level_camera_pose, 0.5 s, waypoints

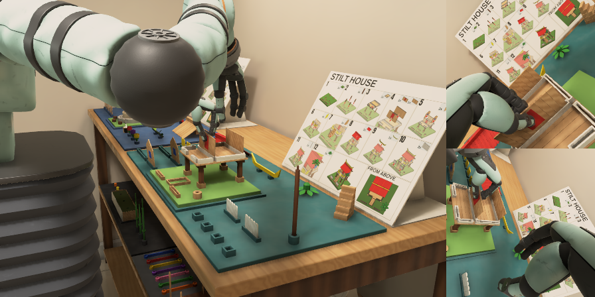R 12 160 784, 0 100 1, 48 -1 88, 40, tips 13 13 104, 18 66 105, 3 65 106. L -37 256 978, 10 100 1, -92 10 -39, 0, tips 13 -34 105, 17 -44 106, 3 -44 105. Base. Camera 388, 0 28 96, 100 0 0
R503540446500600501548499588040t500500500i500500500m500500500 L491564494510600501408510461000t500500500i500500500m500500500 B500500500

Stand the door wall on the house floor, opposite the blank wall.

L490564495514599497409512461000t500492497i500505498m500504498
